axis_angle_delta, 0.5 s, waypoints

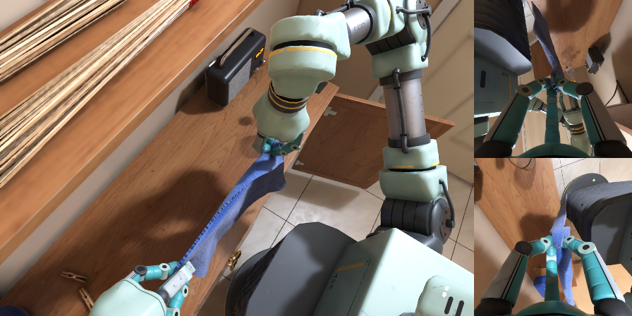R 353 -167 1132, 0 0 -100, -71 71 0, 0, tips 0 -5 147, 6 11 146, -7 0 146. L 350 115 1164, 0 -64 -77, 98 14 -11, 0, tips 0 9 148, 4 -6 148, -6 -6 148. Camera 283 103 1615, 20 -39 -90, -83 -55 5

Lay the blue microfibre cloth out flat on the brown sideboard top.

right position: 0.0 -0.1 0.0; rotation: -0.84 0.45 0.30 0.1; gripper: 5.0; thumb: 0.0 3.3 -2.7; index: -3.5 -2.8 -3.8; middle: 4.0 -1.9 -4.1
left position: 0.0 0.0 0.0; rotation: -0.78 -0.57 -0.26 0.1; gripper: 5.5; thumb: 0.0 -3.6 -2.7; index: -3.9 2.6 -4.5; middle: 4.0 2.6 -4.4
